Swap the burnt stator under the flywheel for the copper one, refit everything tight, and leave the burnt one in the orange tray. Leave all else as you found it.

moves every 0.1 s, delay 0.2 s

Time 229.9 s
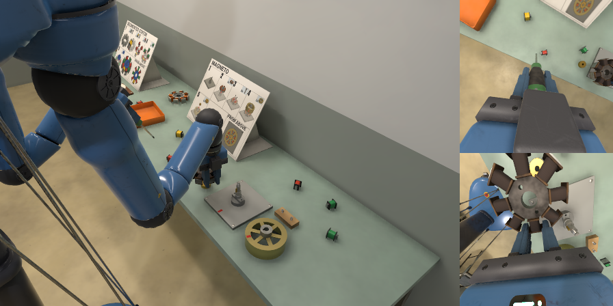C536 R485689462501600500589500545026e455641388 L417656509533585540577500436030e358645428

B502504502
B507510506
R499499501501500501500 B512518510
B516526514
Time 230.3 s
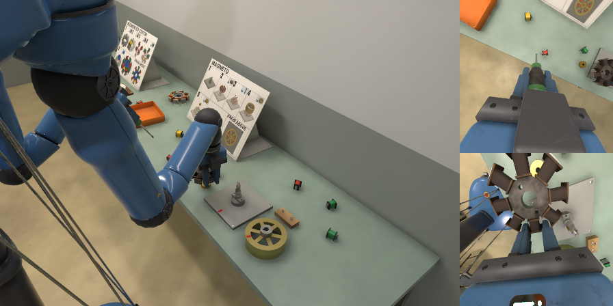C536 R484688463501600500589499546026e454641389 L416655510533585541577500437030e358645428

B520533518
B524538522
B526543525
B529548528
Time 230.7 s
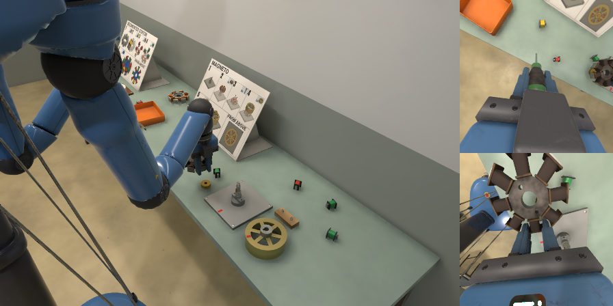C536 R476689481500600500587500550026e450641404 L405656525531585542580500440030e352645439

B532553530
B534556531
B534557532
B535558533
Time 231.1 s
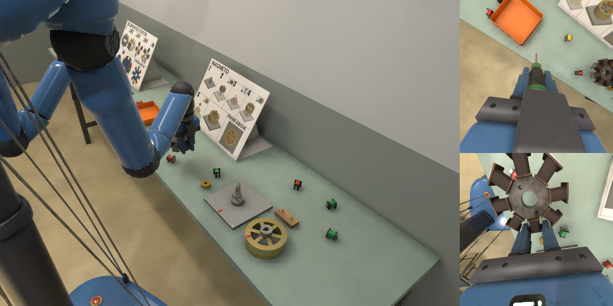C536 R458689512500600500582500557026e440641432 L384655550527585545585500448030e339645458

B536559533
B535558533
B533556532
B532553530
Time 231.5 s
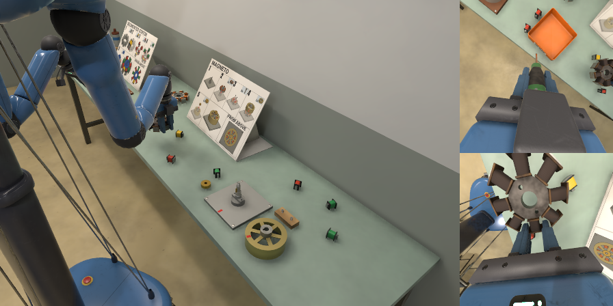C536 R434689547500600500576500565026e424641465 L356656577523585547590500457030e321645481

B530549528
B527545525
B524539522
R501497498 B521533519
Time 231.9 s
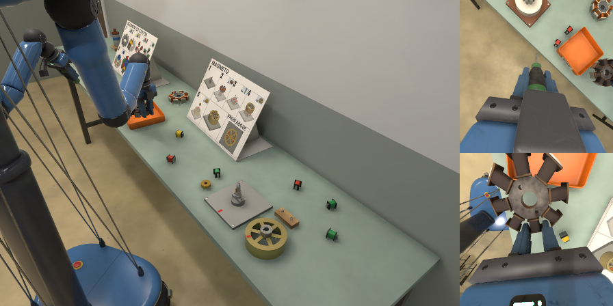C536 R409689576500600500569500572026e407641493 L329656599519585549594500465030e303645500

B516526515
B512519511
B508512507
hold
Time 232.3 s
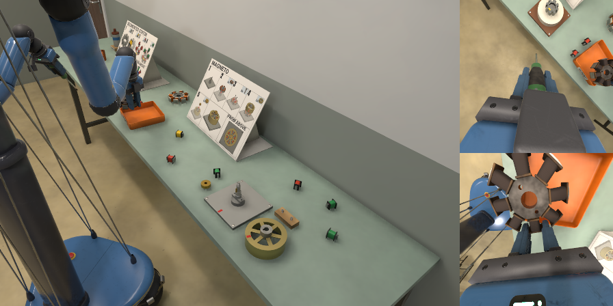C536 R394689592501600500566500576026e394641511 L312656610516585550595499470030e290645511

hold
hold
hold
hold
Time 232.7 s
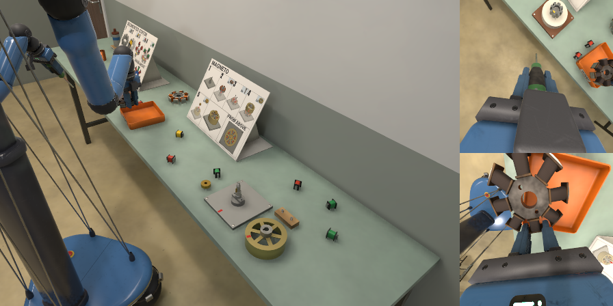C536 R391689594500600500565500576026e392641514 L310656612515585550596500471030e287645513

hold
R497500505
R496503510
R495506517501499501500
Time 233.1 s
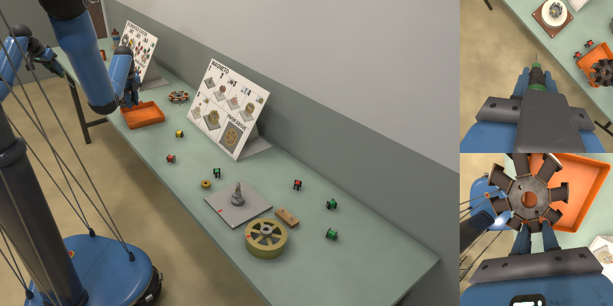C536 R391689594500600500565500576026e392641514 L310656612515585550596500471030e288645513

R493507521501498501500
R493506518
R495503512
R497500505
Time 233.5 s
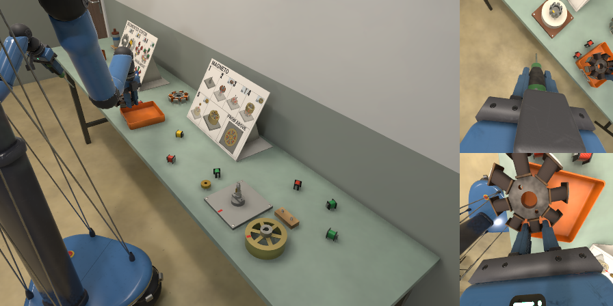C536 R389692601500600499564500577026e391639521 L310656611515585550596500471030e287645513

hold
R500497500
R500497500501499501500
hold
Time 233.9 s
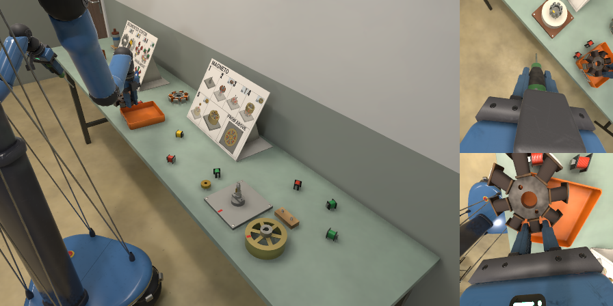C536 R388693604500600500564500577026e391638524 L310656612515585550596500471030e288645513

hold
R508502500
R518505499
R530509497
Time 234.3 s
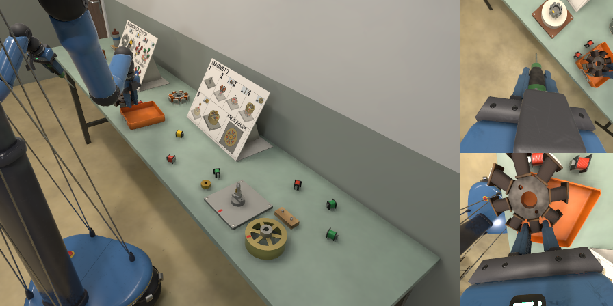C536 R388693604500600500563500578026e391638524 L310656612515585550596500471030e288645513

R537513496
R531516496
R520517497
R509522499
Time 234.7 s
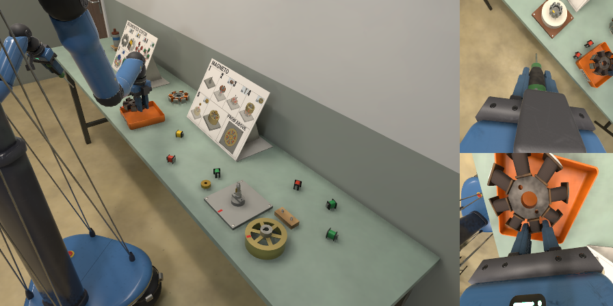C536 R402699603500600500563500578026e394638523 L310656611515585550596500471030e287645513

R502525500501500500500
R499519500
R499512500501500500514
R499505500501500500504
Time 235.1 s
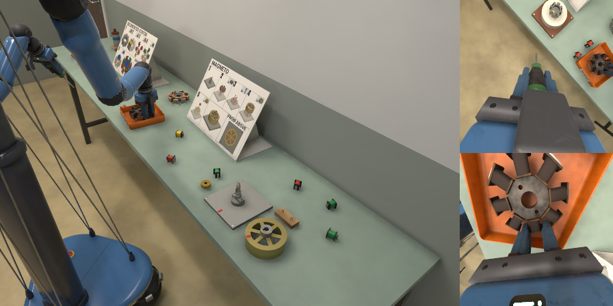C536 R406710602500600500563500577026e396638524 L310656611515585550596500471030e288645513

R499502498
hold
hold
hold
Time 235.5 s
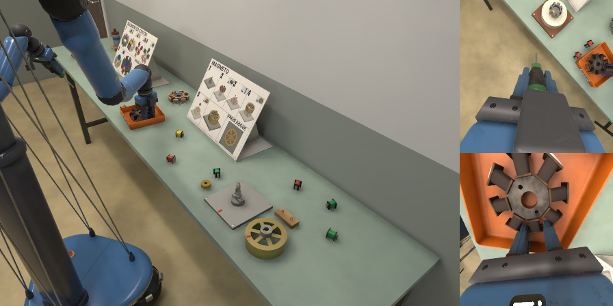C536 R406712602500600501563499577030e396637524 L310656611515585550596500471030e287645513

hold
hold
R500491500
R501482500
R502473499
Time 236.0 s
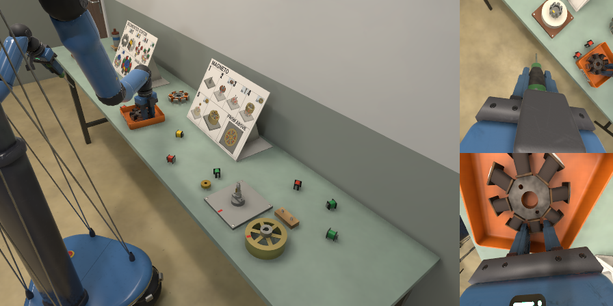C536 R405712602500600501563499577030e396638524 L310656611515585550596500471030e287645513

R506469498499501500500
R519475495499503500500
R533485491500505500500
R544491484500507500500
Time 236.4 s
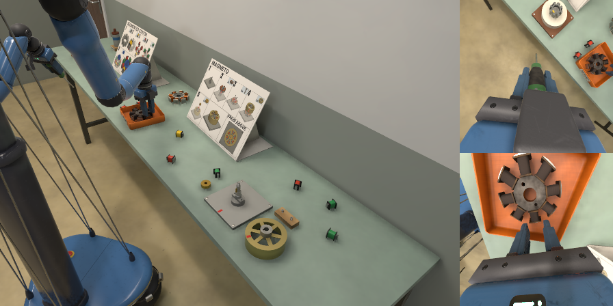C536 R407702602501600500564499577030e396638523 L310656611515585550596500471030e287645513

R552492479500508500500
R552492475500508500500
R550492473500508500500
R547492470499508500500
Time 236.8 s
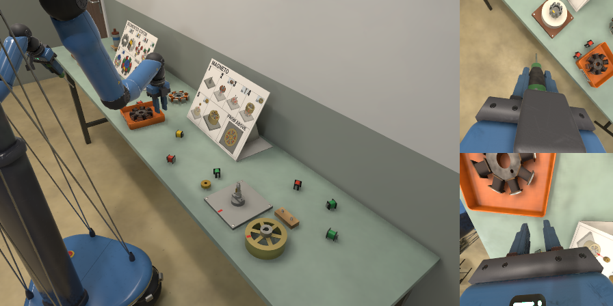C536 R425696596500600501571499571030e401639519 L310656611516585550596500471030e288645513

R545492468499508499500
R543492466500508499500
R541492464500508500500
R537493462499508500500
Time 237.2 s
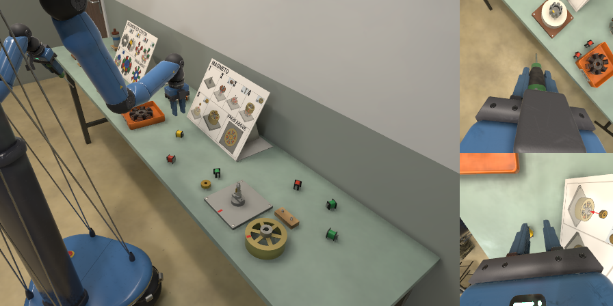C536 R446693583500600500579500561030e406640514 L310656611516585550596500471030e288645513

R532493464499508499500
R523495472500506499500
R513497482500503500500
R506498492499501500500
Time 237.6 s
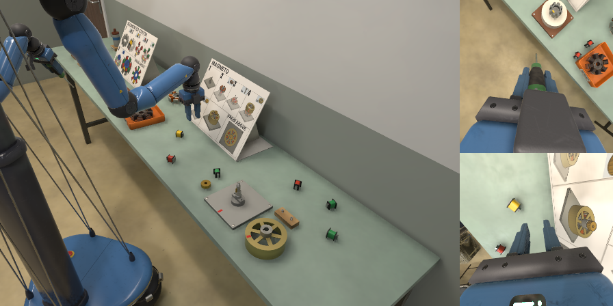C536 R463689567500600500586500551030e410641508 L310656611515585550596500471030e288645513

hold
hold
hold
hold
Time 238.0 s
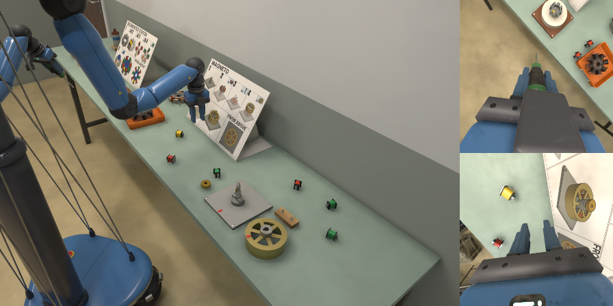C536 R467689562500600500587500549030e410641507 L310656611515585550596500471030e287645513

B503502504
B510507511
B517513518
B522518524
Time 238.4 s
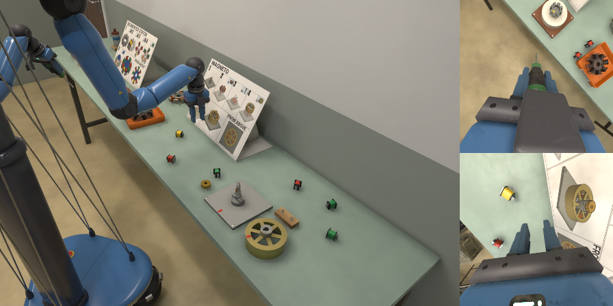C536 R466689563500600500587500549030e410641507 L309656611515585550596500471030e287645514

B527522530
B531525535
B534527538
B534528539
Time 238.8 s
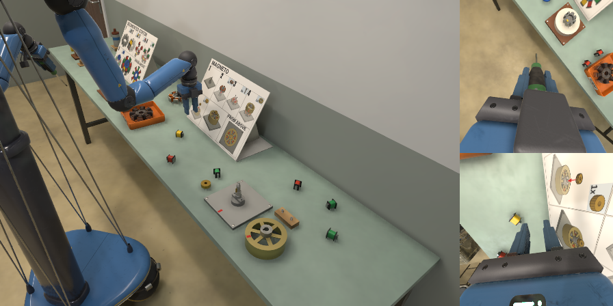C536 R456689584500600500583500555030e404641524 L296656620511585551598500478030e281645521

B534528539
B532526537
B530524534
B525521529
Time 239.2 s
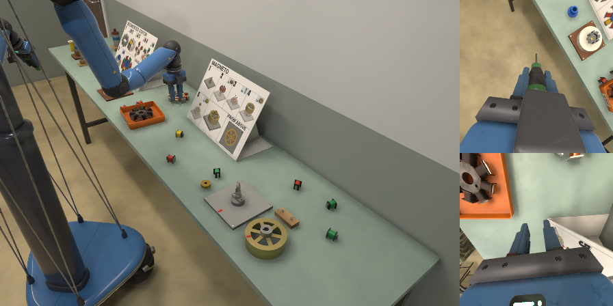C536 R436689615500600500576500565030e391641550 L272656633505585552599500490030e269645532

B520516523
B514511516
B508506509
hold
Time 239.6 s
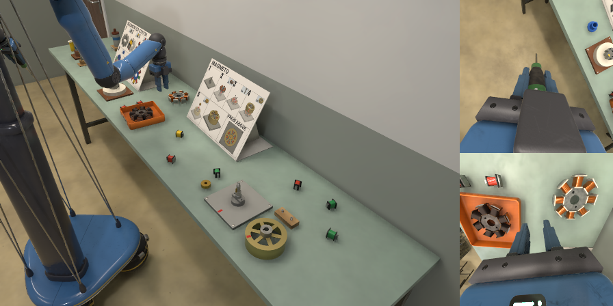C536 R417689638501600500570500571030e379641568 L253656641501585552600499499030e259645540

hold
hold
hold
hold
